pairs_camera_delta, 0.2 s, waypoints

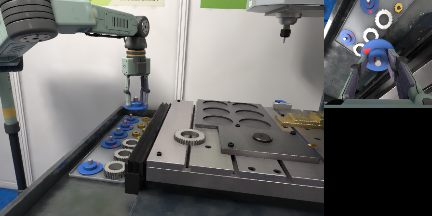R -90 -27 870, -2 96 27, 86 -12 49, 45. Base. Camera 1111, 4 -95 -29

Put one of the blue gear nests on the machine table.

position x=+55 y=-12 z=-12 rotation rx=-0.9 ry=+2.6 rz=+0.0 grip=-12 | base forward=+0 left=+0 turn_left=+0.0
